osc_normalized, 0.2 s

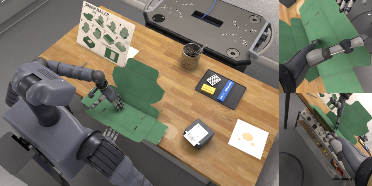R 206 -43 753, 12 6 -99, 89 43 13, 29, tips 55 104 74, 27 143 97, 4 153 102, -19 143 99, -40 123 85. L 413 137 782, -7 40 -92, -21 89 40, 96, tips 122 -2 32, 27 -145 94, 4 -159 93, -18 -146 97, -38 -123 85. Base. Camera -102 -491 2063, 45 32 -83, 59 -81 0

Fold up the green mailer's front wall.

[0.097, 0.032, 0.068, 0.000, 0.000, 0.000, 0.39, 0.000, 0.000, 0.000, 0.000, 0.000, 0.000, 0.000, 0.000, 0.000, 0.001, 0.009, -0.008, 0.000, 0.000, 0.000, 0.000, 0.000, 0.000, 0.000, 0.000, 0.000, -1.00, 0.000, 0.000, 0.000, 0.011, 0.012, 0.012, 0.006, -0.014, -0.008, 0.000, 0.000, 0.000, 0.000, 0.000, 0.000, 0.000, 0.000, 0.000]
